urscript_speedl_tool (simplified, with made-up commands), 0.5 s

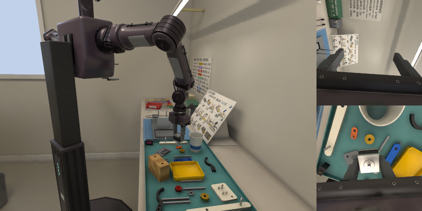R 111 382 828, 1 100 -1, 62 -1 -79, 42. L -334 108 1446, 100 0 4, 0 -100 0, 110. Base. Camera 1349, 0 26 97, 100 -2 0

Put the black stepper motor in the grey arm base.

right: speedl(in_tool([0.057, -0.235, -0.036, 0.00, 0.00, -0.50]), a=5)
right: rq_move(172)
left: speedl(in_tool([0.001, 0.000, 0.000, 0.00, 0.00, 0.00]), a=5)
left: rq_move(0)
set_base([0.000, 0.000, 0.000])
